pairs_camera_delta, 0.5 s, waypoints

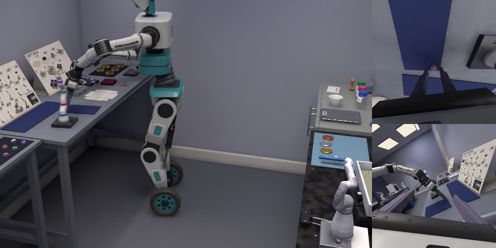R -638 -362 3006, -20 44 -87, -80 43 41, 128. L -709 -110 2825, -35 87 34, 6 39 -92, 35. Base. Camera 1041, 0 -92 -39

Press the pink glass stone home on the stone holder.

L: position x=-4 y=+11 z=+4 rotation rx=+0.0 ry=+0.1 rz=+0.0 | base forward=+0 left=+0 turn_left=+0.0
